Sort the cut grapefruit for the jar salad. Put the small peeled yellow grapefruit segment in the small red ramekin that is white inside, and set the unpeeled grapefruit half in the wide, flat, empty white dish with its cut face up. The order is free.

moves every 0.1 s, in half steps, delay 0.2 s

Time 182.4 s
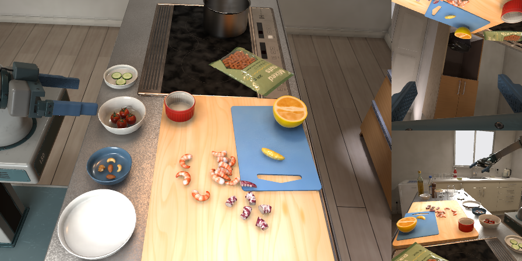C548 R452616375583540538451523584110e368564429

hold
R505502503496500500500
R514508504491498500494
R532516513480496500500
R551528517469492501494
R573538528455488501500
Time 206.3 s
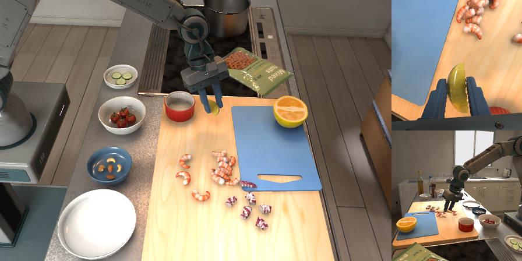C548 R514673429526594480412515454025e419580438

R442502548494460504500
R442502548494460504500
R445504547496464503500
R449506543496472503500
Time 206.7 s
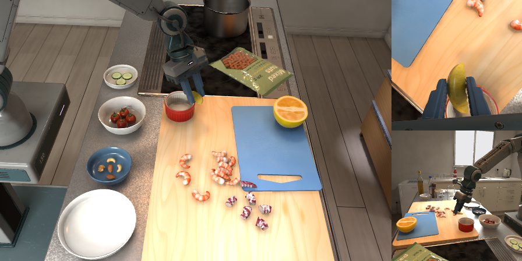C548 R501673440529594484430510429025e408573438

R461510532497482501500
R475510521499490502500
R486508511
hold
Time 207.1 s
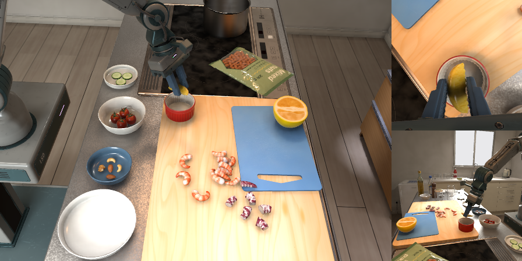C548 R492674447531594487443507418025e403571438

hold
hold
R505504494
R509512491
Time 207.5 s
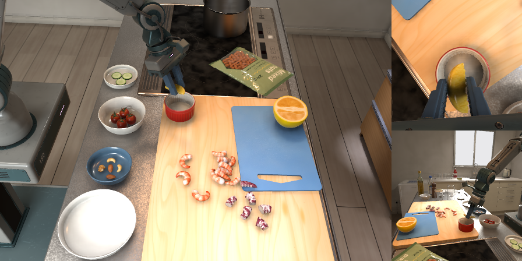C548 R491675449530595488445507417025e402571438

R512526488
R511538490
R507548494
R501548498
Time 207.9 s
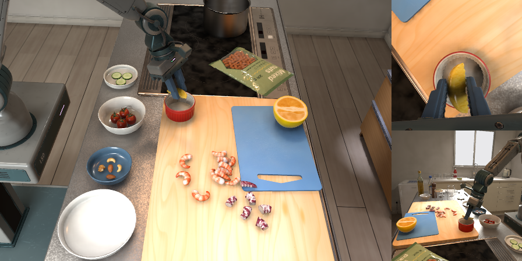C548 R492679447530595488445507417025e404572438

R498542499
R500530500
R500522500
R500516500
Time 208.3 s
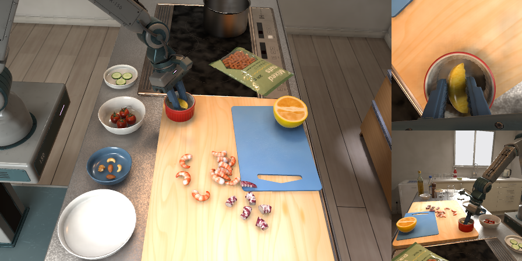C548 R493688446530595488445507417025e410575440

R500510500
R500506500500500500507
hold
hold
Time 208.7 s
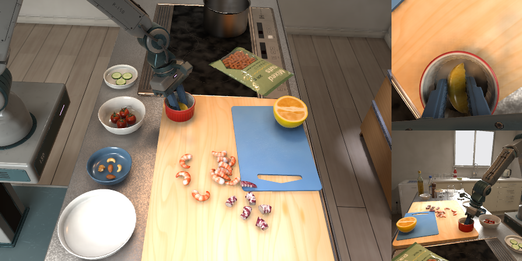C548 R493691447530595488445507417032e412576441

hold
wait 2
R497486501
R495470502
R492446503
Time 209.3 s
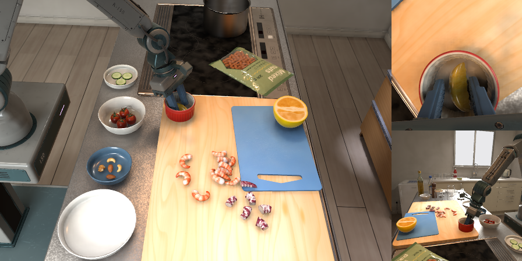C548 R493690447530595488445507417032e411576441

R495430502500500500505
R512424499501494498500
R535430492501486498510
R563450483504468497500
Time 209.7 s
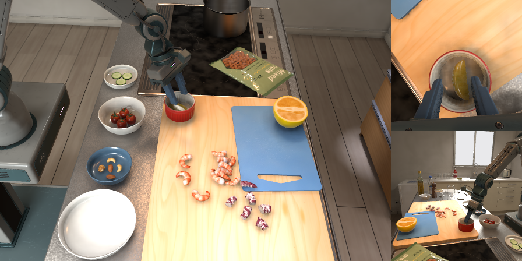C548 R492678447531594489446508416037e404572438

R584468480504454495511
R597484477505444494500
R600492476505442489511
R600498474504442486500
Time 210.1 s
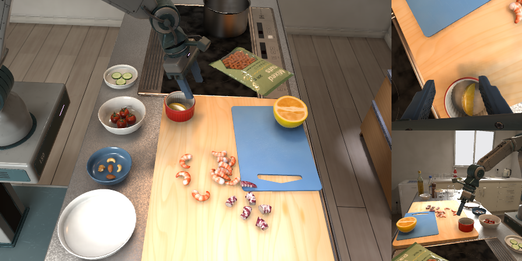C548 R508670444535594501471511405058e410574431

R600500474503442484510e567550423
R601500477502442481500e567558419
R600500476503444479511e565568418
R599500478502444477500
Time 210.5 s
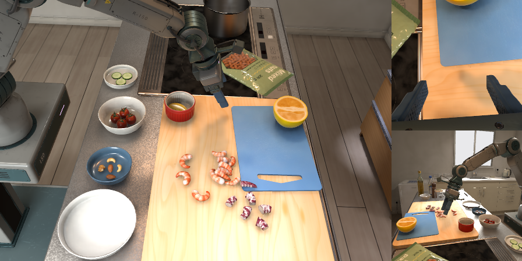C548 R525670440539591516507514401079e420581421

R599504478501444474510
R601504479500446471500
R599504478500450471509
R592508483499458473500
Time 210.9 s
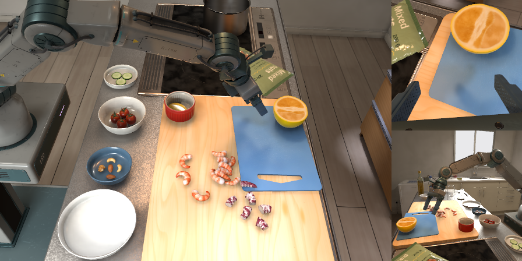C548 R545670435543584534547511412100e434596406

R579512486499468478500
R557514496500480485500
R537514502
R518510504
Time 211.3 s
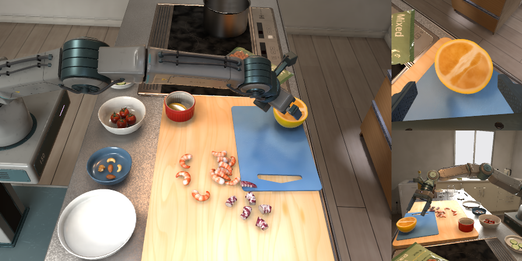C548 R564672432545576547571501429109e449622401

hold
hold
hold
hold
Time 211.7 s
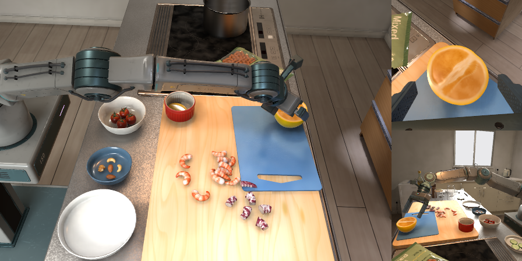C548 R566673433546575547571501430109e451625403

R505506504
R510514511
R520530523
R526540530
R527542528
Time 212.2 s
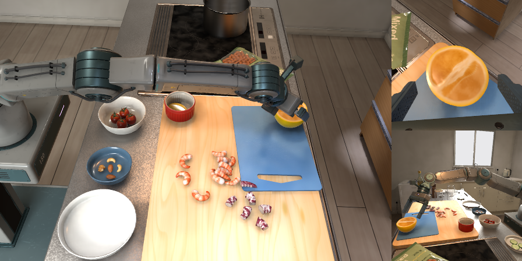C548 R567675433546575547571501430109e452626404

R521534521
R516524514
R511516510
R506510507
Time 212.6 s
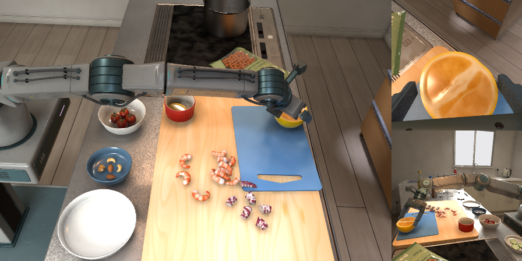C548 R572682439546575547571501430109e457635410

R503504504
hold
hold
hold
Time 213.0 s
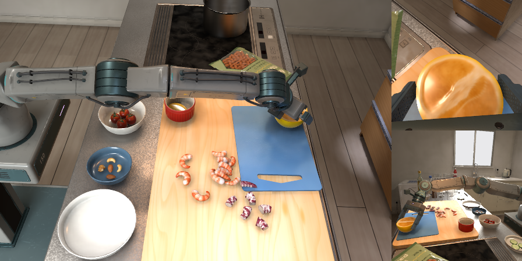C548 R573684440546575547571501430109e458639412

R498498499500500500482
hold
R500500500
hold
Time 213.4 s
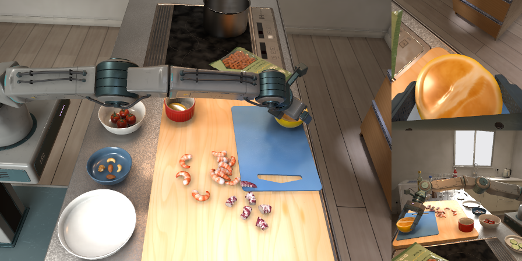C548 R573685440546575547571501430098e458638412

hold
R500500500500500500493
R500500500500500500504
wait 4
R497490496
R494478495
R490454489
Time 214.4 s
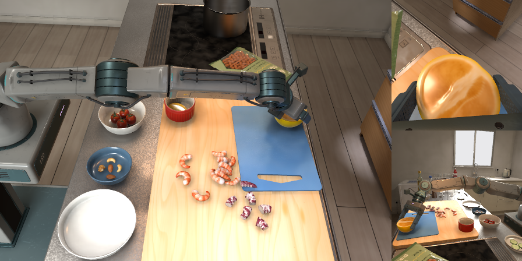C548 R573684440546575547571501430097e458638412

R488440488
R488444488
R491462491
R495482496
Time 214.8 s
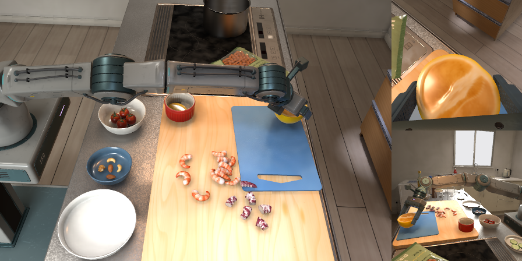C548 R572678439546576547571501430097e457634411

hold
R500498500
hold
hold
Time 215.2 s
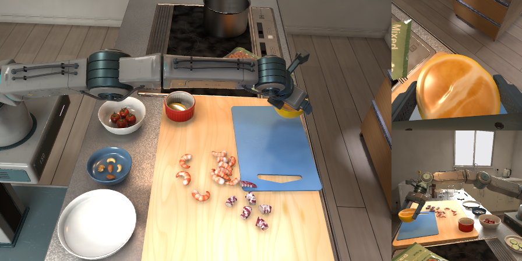C548 R571673438546576547571501430097e456631410

hold
R492494494
R480492486
R458486472500504500500
R439484460500508500500
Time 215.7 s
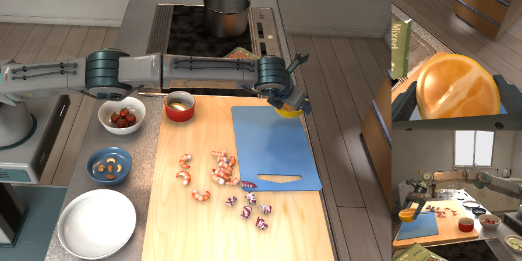C548 R570672437546576547571501430097e455630409

R422482446500516500500
R410484438500524500500
R402488432500532500500
R400492431500534500500
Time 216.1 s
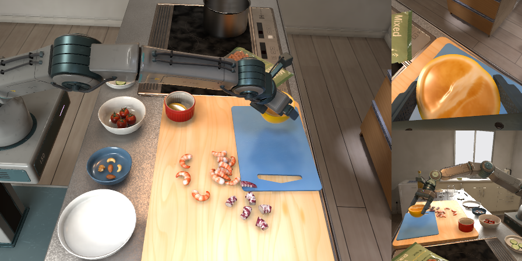C548 R558670428550575543565500424097e444614398

R400496431501534503500
R402500432501534503500
R401500429499534502500
R401498429499534502500
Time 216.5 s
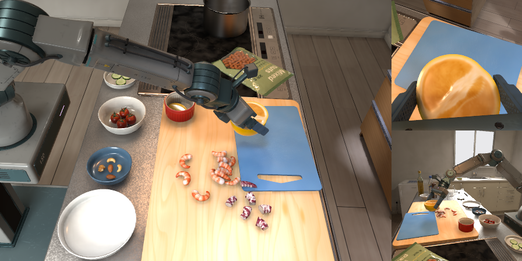C548 R535669412560575528542501409097e419591391

R401498429499534502500
R401498429500534500500
R401500429500534500500
R399500428502534501500
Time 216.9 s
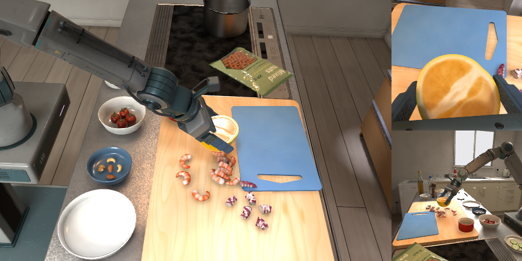C548 R515669398564575513519500402097e402579394

R401500429501534503500
R399498428499534502500
R401498429500534500500
R399498428500534500500
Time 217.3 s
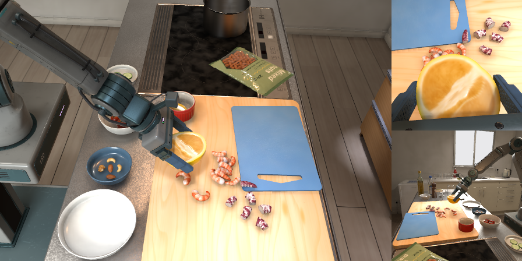C548 R498669385565576499498501400097e391574398

R398502426500534500500
R399506428499534502500
R398514430500534500500
R402522432500532500500
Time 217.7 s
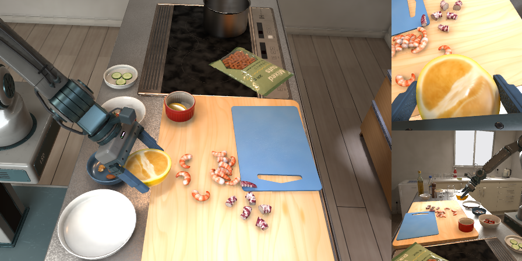C548 R475669369563576481471500404097e375569405

R406538436500528500500
R418554444500520500500
R442564460500512500500
R464564474
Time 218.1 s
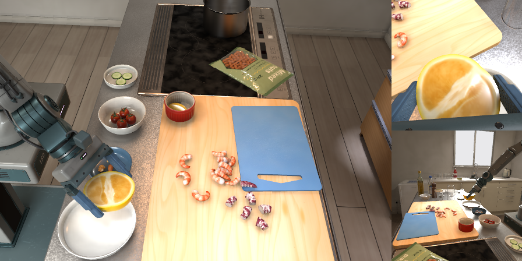C548 R458675357558576471455500411097e369568405

R485550491
R492534498
R496522498
R498516499
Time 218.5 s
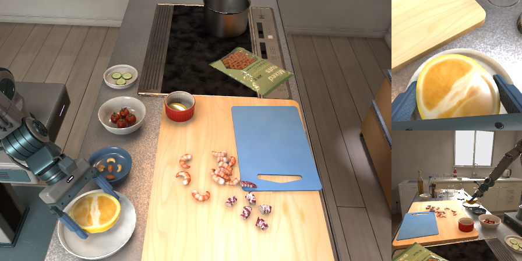C548 R451687353558575469452501412097e365573391

R500508500
R499502502
hold
hold
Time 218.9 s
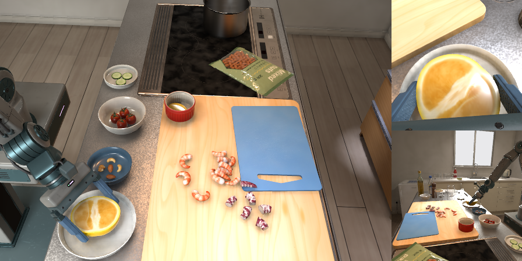C548 R451689353558575468452500412097e366575388

R500498500500500500500
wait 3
R500500500500500500514
hold
hold
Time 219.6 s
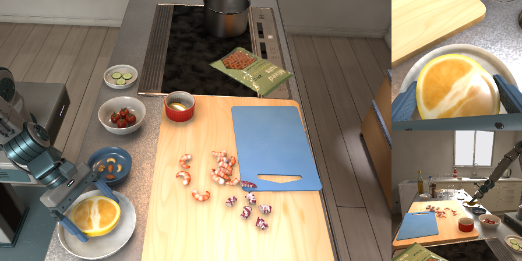C548 R451689353558575468452500412099e366575388

hold
R499496502
R494488504
R488474507
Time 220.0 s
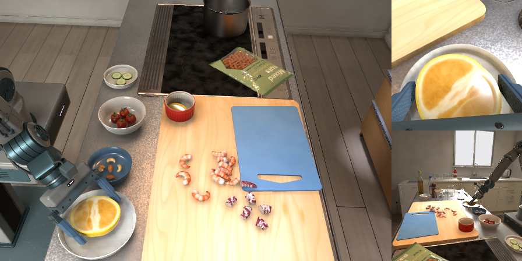C548 R451689353558575468452500412110e366575388

R479452512
R474438514
R474440514
R479448512
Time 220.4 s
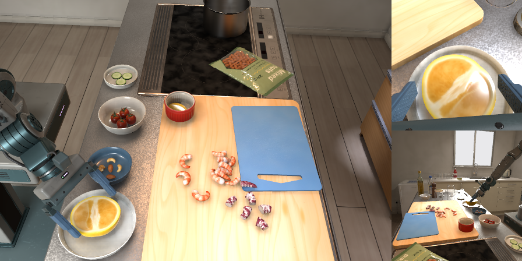C548 R447681355558575468452500413110e361570399

R482454509
R482454509
R483462508
R488470507
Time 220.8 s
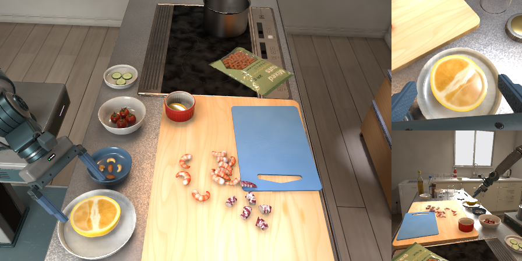C548 R443671357557576468452500413110e355568411

R490474507
R491474505
R490476507502498501500e468504512
R491478509e454510494
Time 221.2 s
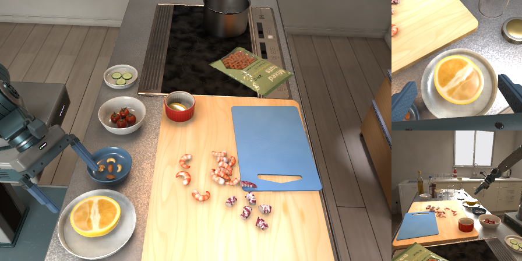C548 R441666358557576468452500413110e352567417

R490476507500500500500e443514485
R489474504e445516485
R490480502e458514491
Re479508497
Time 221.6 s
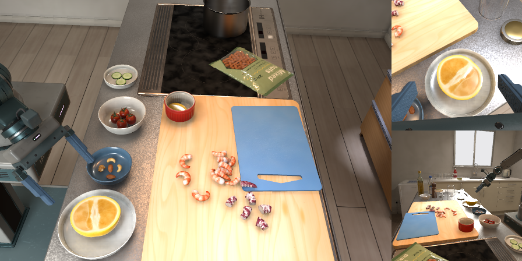C548 R439661360557576469452500412110e341569416

R500498500
hold
hold
hold
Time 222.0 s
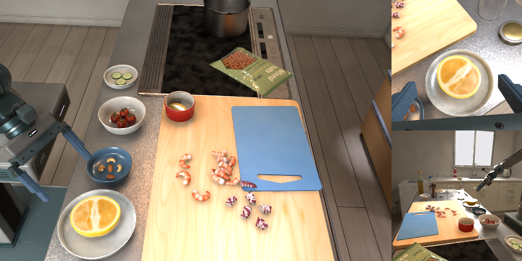C548 R438659360557576469452500412110e338570416

hold
hold
hold
hold
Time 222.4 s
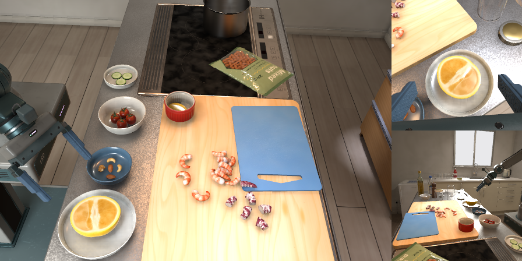C548 R438659360557576469452500412110e339570416

hold
hold
hold
hold
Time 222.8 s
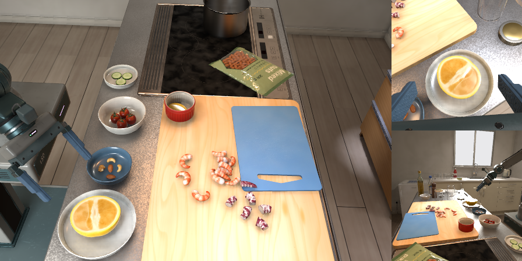C548 R438659360557576469452500412110e339570416

done
